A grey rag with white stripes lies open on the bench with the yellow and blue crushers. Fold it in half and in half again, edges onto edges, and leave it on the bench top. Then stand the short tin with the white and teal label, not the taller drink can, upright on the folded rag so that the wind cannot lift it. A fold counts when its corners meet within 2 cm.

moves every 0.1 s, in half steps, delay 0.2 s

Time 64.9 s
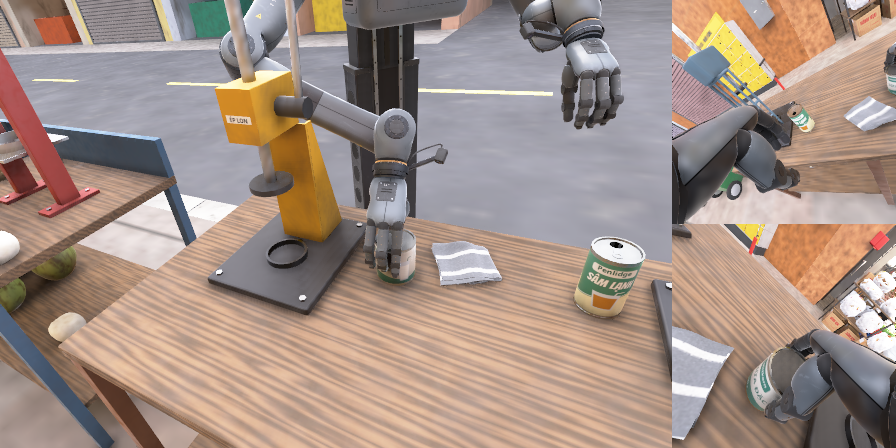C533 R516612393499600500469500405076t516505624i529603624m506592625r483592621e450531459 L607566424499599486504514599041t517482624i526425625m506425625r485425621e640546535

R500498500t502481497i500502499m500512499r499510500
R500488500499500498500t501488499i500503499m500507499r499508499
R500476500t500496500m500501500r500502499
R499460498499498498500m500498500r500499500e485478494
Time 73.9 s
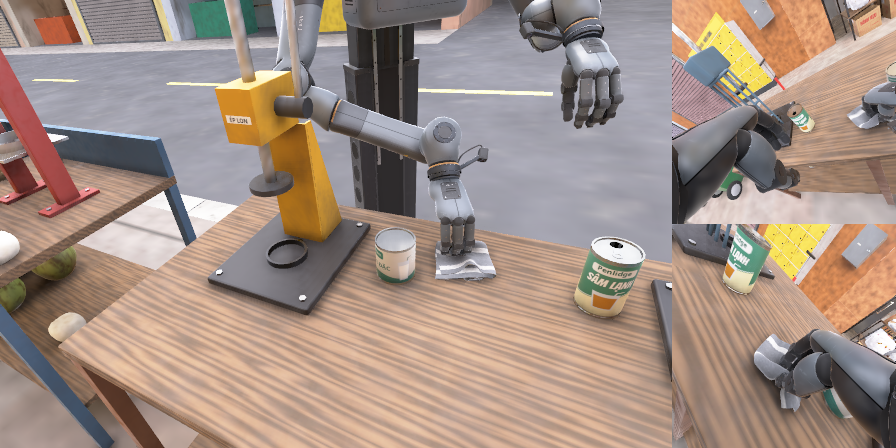C533 R550621404501600493499493400000t517545623i525562623m506556625r487556621e471549468 L607566424499599486504514599041t517482624i526425625m506425625r485425621e640546535

hold
R499490498503500500500
R498474497507500499500
R498456494510500500500
R500442497511500501500
R501436504511500501500
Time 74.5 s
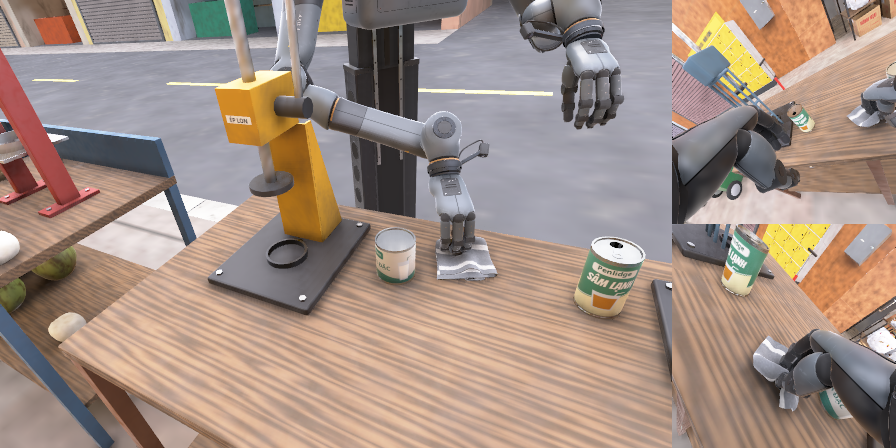C533 R549618403501600496499496400000t517546623i525562623m506557625r487556621e470549468 L607566424499599486504514599041t517482624i526425625m506425625r485425621e640546535

R500436510514500502500e488486484
R499438516516500501500e489486483
R501442517517500499500
R501456514514498499500
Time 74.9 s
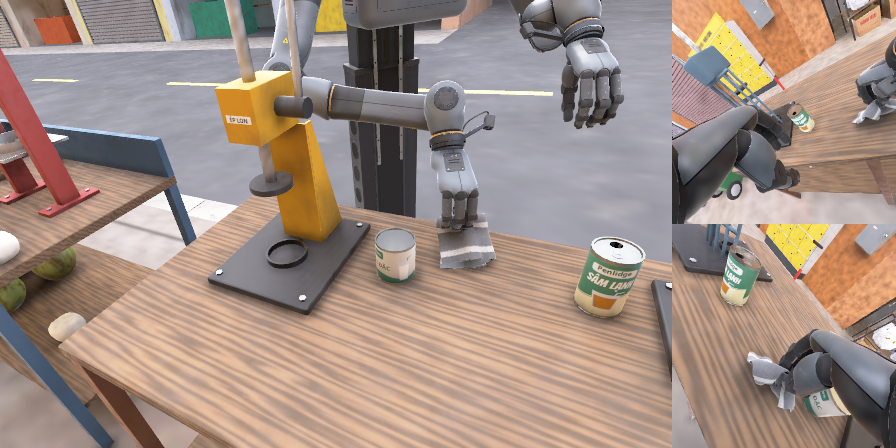C533 R549602406500600507499507400000t517546623i525562623m506557625r487556621e466546464 L607566424499599486504514599041t517482624i526425625m506425625r485425621e640546535

R501472512508498501500
R501486507504500502500
hold
hold
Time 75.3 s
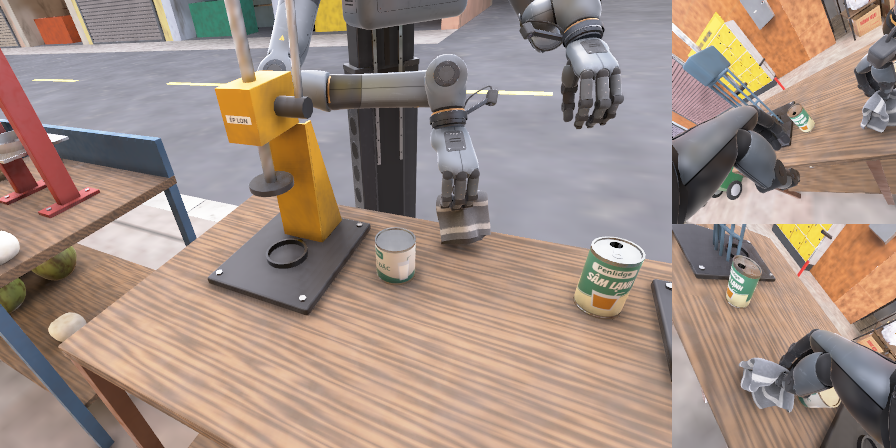C533 R549596408500599514499514401000t517546623i525562623m506557625r487556621e466545463 L607566424499599486504514599041t517482624i526425625m506425625r485425621e640546535

hold
hold
hold
hold
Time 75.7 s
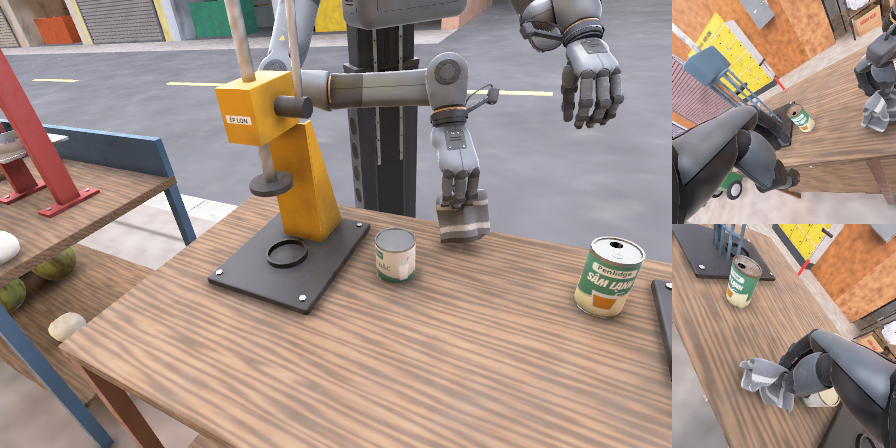C533 R549596408500599515499515401000t517546623i525562623m506557625r487556621e466545463 L607566424499599486504514599041t517482624i526425625m506425625r485425621e640546535

hold
hold
hold
hold
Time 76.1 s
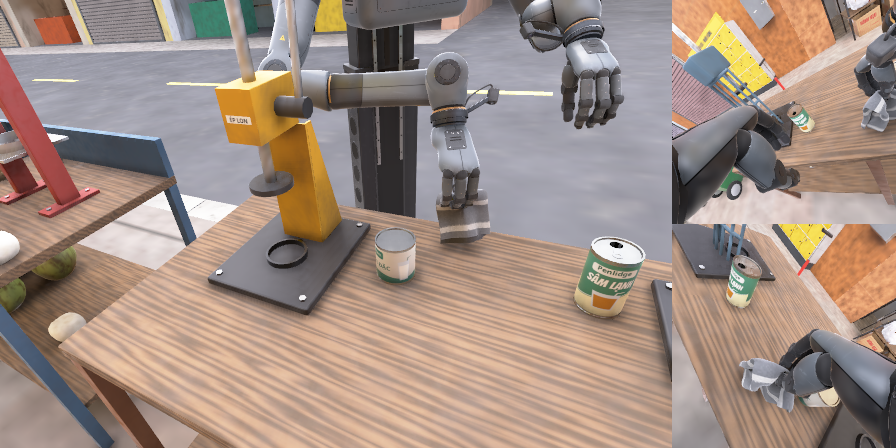C533 R549596408500599515499515401000t517546623i525562623m506557625r487556621e466545463 L607566424499599486504514599041t517482624i526425625m506425625r485425621e640546535

hold
hold
hold
hold
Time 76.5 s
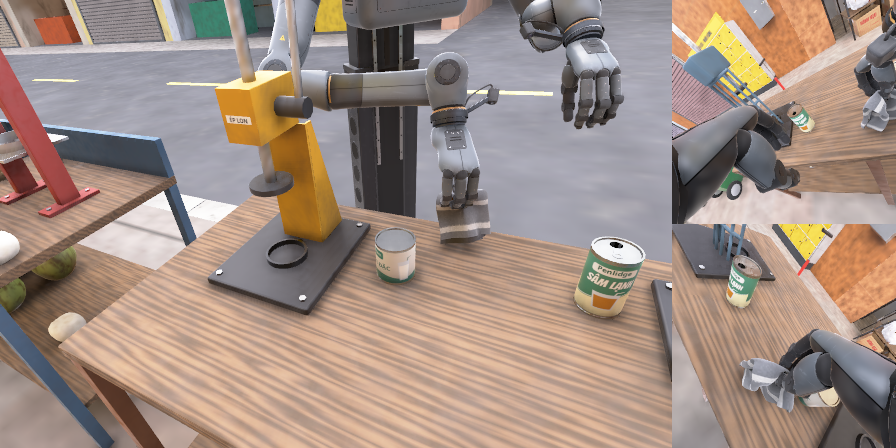C533 R549596408500599515499515401000t517546623i525562623m506557625r487556621e466545463 L607566424499599486504514599041t517482624i526425625m506425625r485425621e640546535

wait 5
R499504496507500499500
R500508490517500499500
R501510482523502500500
R503514478527502499500
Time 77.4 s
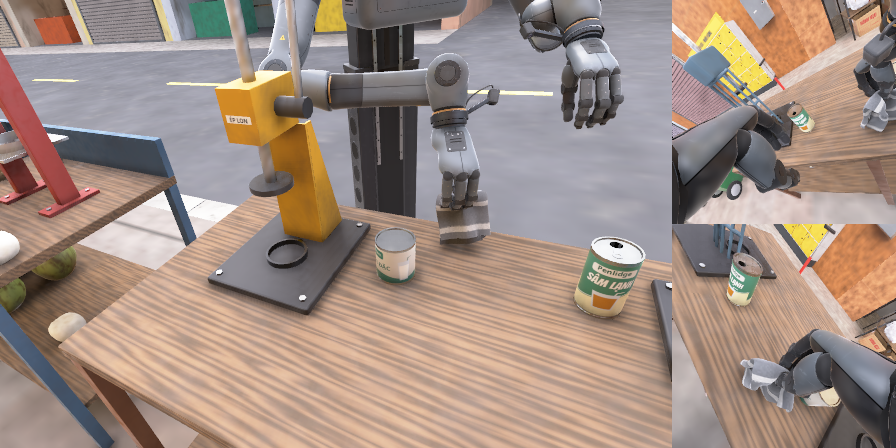C533 R549596408500598518499518402000t517546623i525562623m506557625r487556621e466545463 L607566424499599486504514599041t517482624i526425625m506425625r485425621e640546535

R501522469527500499500
R501528462524500499500
R498532456522500498500
R499534453519500498500
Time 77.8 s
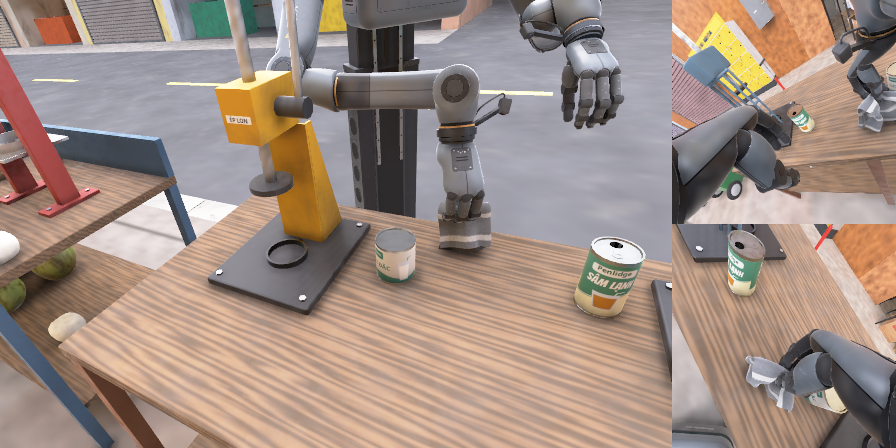C533 R550601402500592539499539408000t517546623i525562623m506557625r487556621e474543457 L607566424499599486504514599041t517482624i526425625m506425625r485425621e640546535

R499536453512500499500
R500536452506500501500
R499536453503500500500
R499534453502500499500
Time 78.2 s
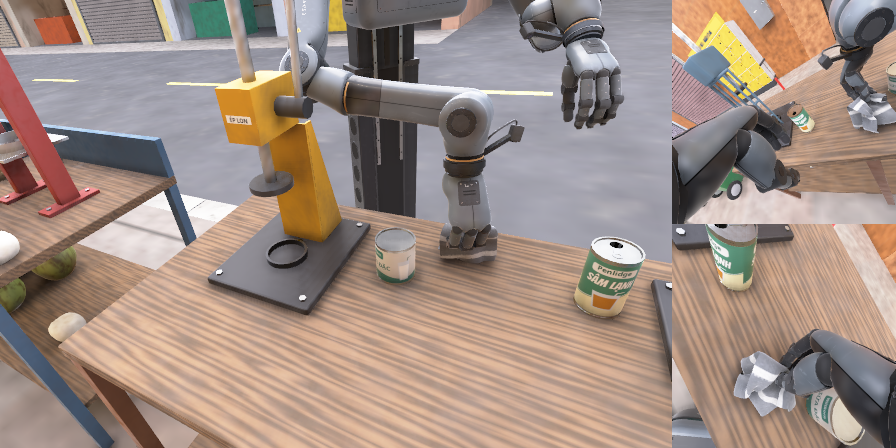C533 R549608393501587549499549413000t517546623i525562623m506557625r487556621e481541452 L607566424499599486504514599041t517482624i526425625m506425625r485425621e640546535

R499534453502500499500
R499532453
R499526463
R499516476
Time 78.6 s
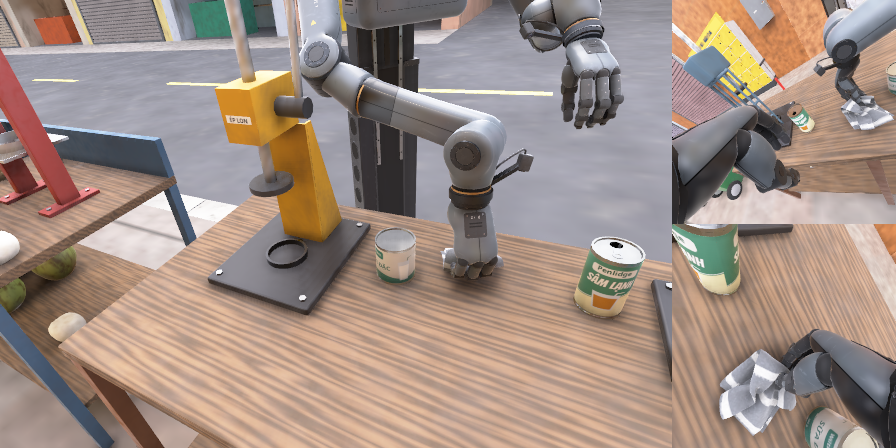C533 R549616382501586551499551414000t517546623i525562623m506557625r487556621e494536446 L607566424499599486504514599041t517482624i526425625m506425625r485425621e640546535

R499508488
hold
hold
hold
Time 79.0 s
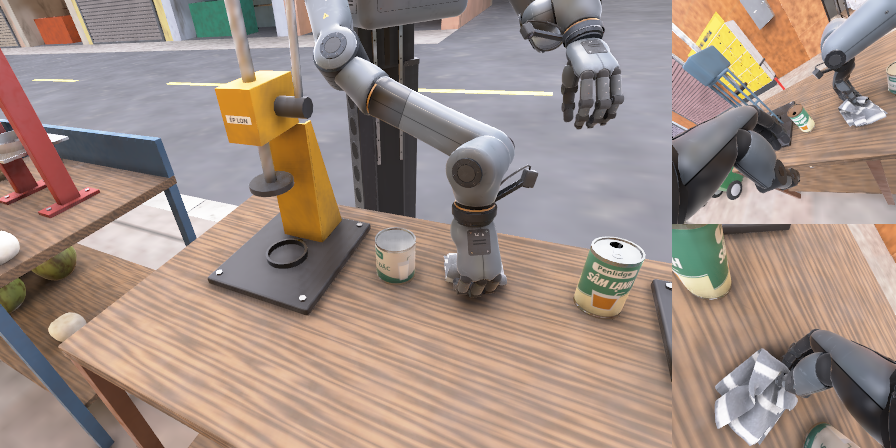C533 R549619378501586551499551414000t517546623i525562623m506557625r487556621e499534445 L607566424499599486504514599041t517482624i526425625m506425625r485425621e640546535

hold
R499498498t502519490i500494498m500493496r500504500
R499496498t500494499i500503501m500506499r499512500
R500496497t499476501i501510502m500512499r499510499
Rt499473502i501511502m500515500r499512500
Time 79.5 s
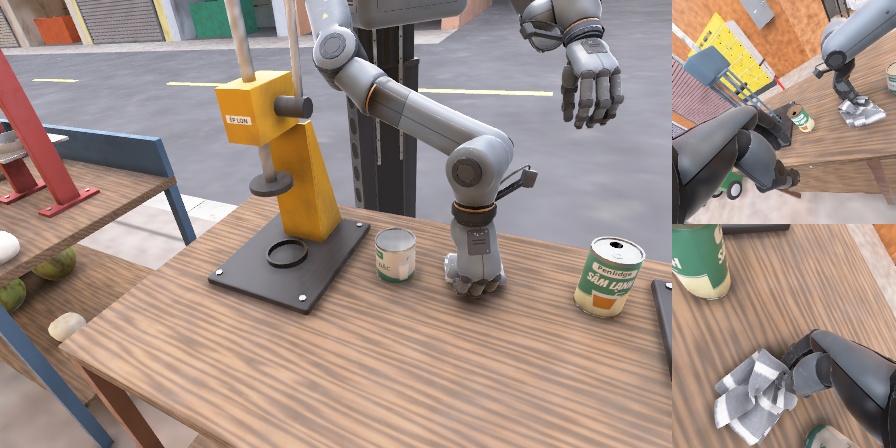C533 R549618378501586550499550414000t518546622i525563623m506558625r486561621e499534445 L607566424499599486504514599041t517482624i526425625m506425625r485425621e640546535

R502498499t499478501m500512500r499508500
R499496498t500492500i500503500m500506500
R499494498
R499486498496500501500
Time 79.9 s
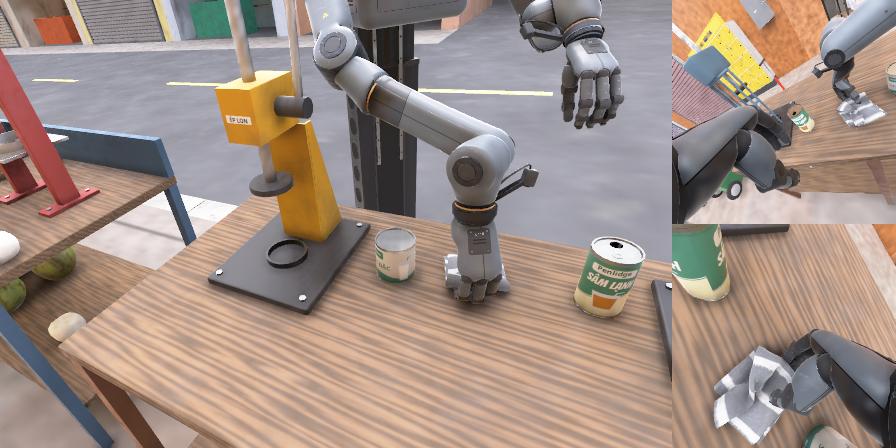C533 R549618378501586550499550414037t517520623i526573625m506573624r485573621e499534445 L607566424499599486504514599041t517482624i526425625m506425625r485425621e640546535

R500474497490500500500
R502460499483500501500m500499500
R498452501477500503500e442510510
R499448506471500502500e437510514
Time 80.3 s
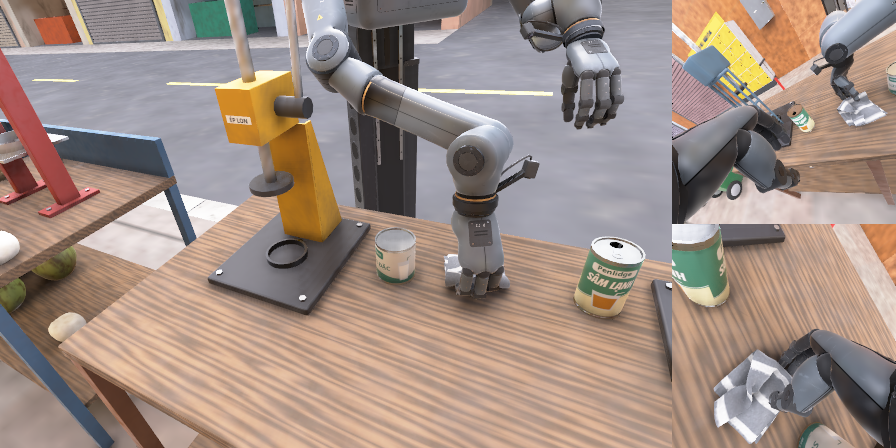C533 R549614377501589546499546411037t517520624i526573625m506574624r485573621e495535445 L607566424499599486504514599041t517482624i526425625m506425625r485425621e640546535

R499450508470500501500e444512519
R502462509474500500500e459510516
R502474506484500499500
R500488503493500501500
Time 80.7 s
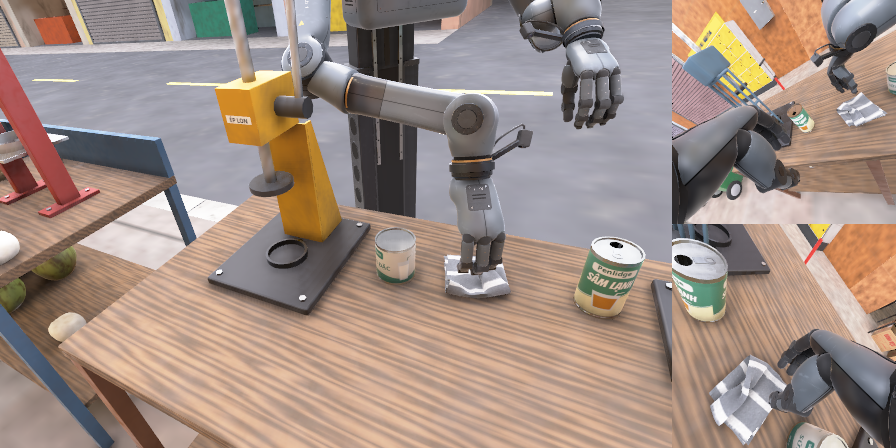C533 R549603377500597524499524403036t517520624i526573625m506573624r485573621e481538449 L607566424499599486504514599041t517482624i526425625m506425625r485425621e640546535

hold
R500502500
hold
hold
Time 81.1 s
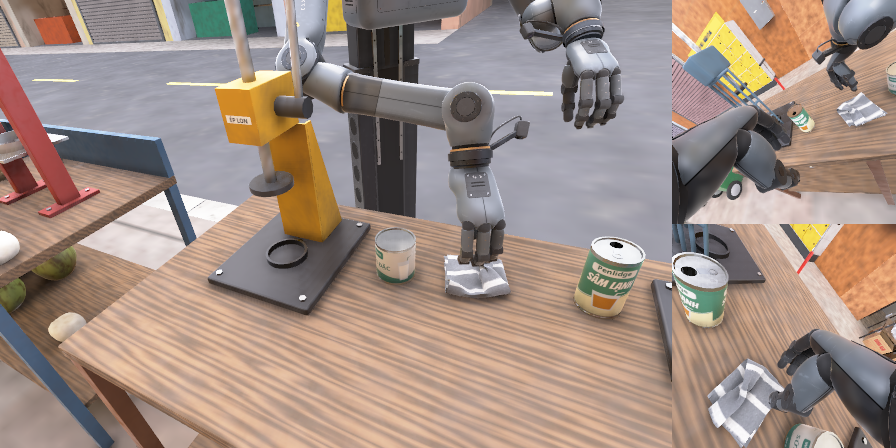C533 R549601378500598520499520402036t517520624i526573625m506573624r485573621e479538450 L607566424499599486504514599041t517482624i526425625m506425625r485425621e640546535

Re514518517
Re530536535
Re539542543
Re543536542
Re548532542
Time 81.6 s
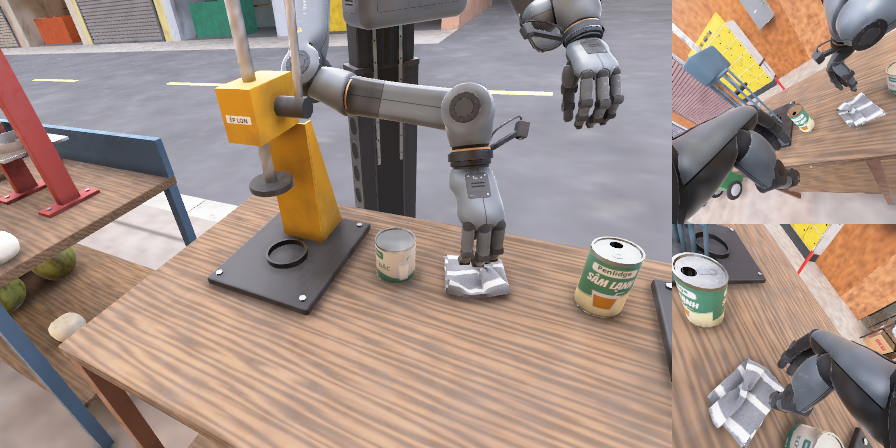C533 R549601378500598521499521402036t517520624i526573625m506573624r485573621e485544455 L607566424499599486504514599041t517482624i526425625m506425625r485425621e640546535

R498500501e552526541
R498502501e548520536
Re529510521
hold
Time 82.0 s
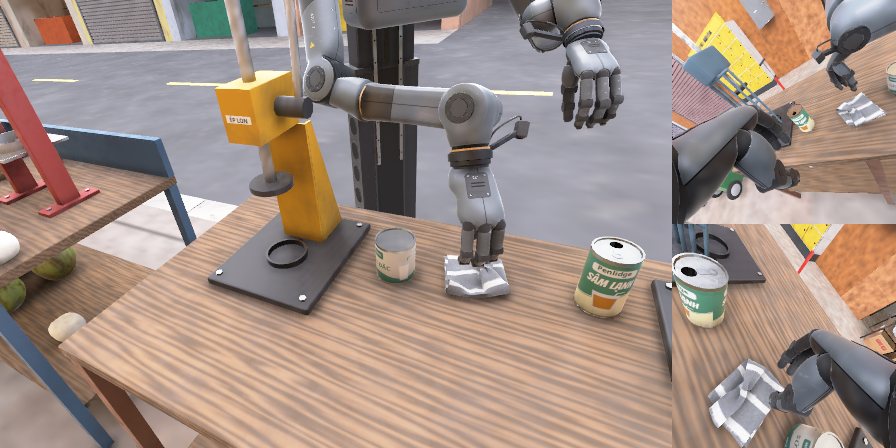C533 R549601378500598521499521402036t517520624i526573625m506573624r485573621e493549462 L607566424499599486504514599041t517482624i526425625m506425625r485425621e640546535

hold
R499502506494488499500t500502500i500498500m500499500r500498500e480504503
R499506511492476499500t500507500i499493500m500493500r501493500
R498508517492470496500t500512500i499488500m500489500r501488500
